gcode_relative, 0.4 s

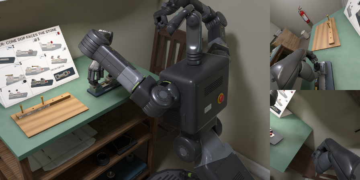R 431 -235 254, 0 0 -100, 100 0 0, 0, tips 22 44 80, 18 48 125, 6 44 75, -10 40 66, -22 38 59. L 501 167 74, 0 0 -100, 43 -90 0, 35, tips 15 -22 124, 24 -72 125, 6 -72 125, -10 -40 66, -21 -39 60. Camera -457 898 810, 57 -61 -55, -72 -69 2

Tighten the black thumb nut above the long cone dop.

T1 G91 G1 X0.0 Y-0.3 Z-0.1
T2 G91 G1 X-0.1 Y-0.1 Z0.1 A0.0 B0.0 C0.0 S23.2
T2 M100 (thumb) -0.1 -6.8 0.0
T2 M100 (index) 0.0 7.2 0.0
T2 M100 (middle) -0.2 7.0 -0.2
